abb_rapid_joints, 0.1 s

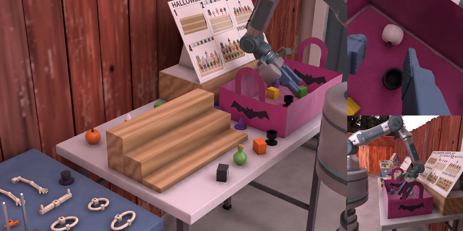R joints 20 57 98 -28 66 -15, 386 -241 81, -68 -22 -70, -30 95 -1, 55. Torso joints 208. Base. Camera -357 1508 861, 54 -72 -43, -80 -60 -1
MoveAbsJ [19.5,57.2,98.3,-28.4,66.3,-15.2], vmax, fine, tool0;
g_MoveTo 55.0;
Set_torso [208.3];
Set_base [0.0,0.0,0.0];

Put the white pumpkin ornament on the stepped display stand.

MoveAbsJ [19.7,58.2,97.8,-28.6,66.9,-15.4], vmax, fine, tool0;
